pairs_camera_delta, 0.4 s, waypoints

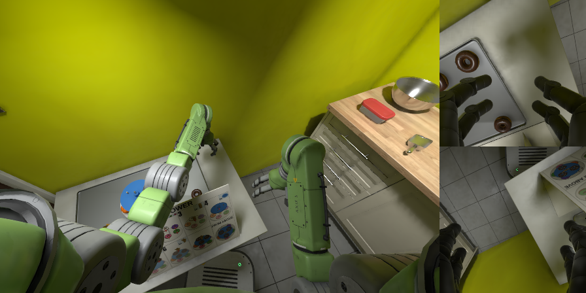R 199 162 618, 0 58 81, -100 -7 5, 126, tips 18 -74 147, 18 74 147, -18 74 147, -18 -74 147. L -73 21 883, 0 58 81, 99 8 -6, 54, tips 18 35 147, 18 -35 146, -18 -35 146, -18 35 146. Base. Camera 878, 0 -58 -81

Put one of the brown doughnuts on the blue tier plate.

R: position x=-1 y=+0 z=+0 rotation rx=+0.1 ry=+0.1 rz=-0.1 thumb thumb_x=+0 thumb_y=+0 thumb_z=+0 index index_x=+0 index_y=+0 index_z=+0 middle middle_x=+0 middle_y=+0 middle_z=+0 ring ring_x=+0 ring_y=+0 ring_z=+0 | L: position x=-24 y=-2 z=+6 rotation rx=+0.0 ry=-14.6 rz=-20.6 grip=+1 thumb thumb_x=+0 thumb_y=+0 thumb_z=+0 index index_x=+0 index_y=+0 index_z=+0 middle middle_x=+0 middle_y=+0 middle_z=+0 ring ring_x=+0 ring_y=+0 ring_z=+0
